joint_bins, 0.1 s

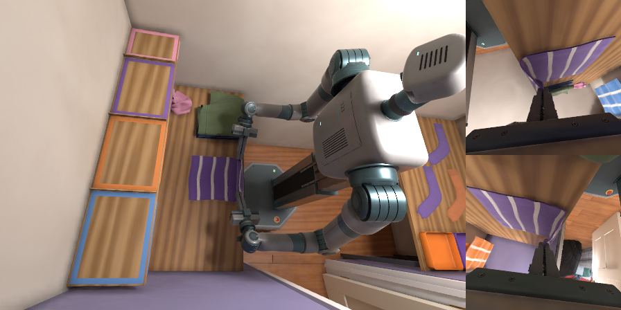R joints -14 10 -3 114 64 -85 96, 356 -62 114, 8 84 -54, -99 3 -11, 3. L joints -15 15 5 111 72 -87 92, 358 139 112, 9 -84 -54, 99 4 11, 3. Torso joints 940. Base. Camera 577 339 1202, -16 -35 -92, -98 -1 17

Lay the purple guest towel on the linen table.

133 126 128 123 124 124 134 4 133 126 127 123 122 124 135 4 128 128 128 128
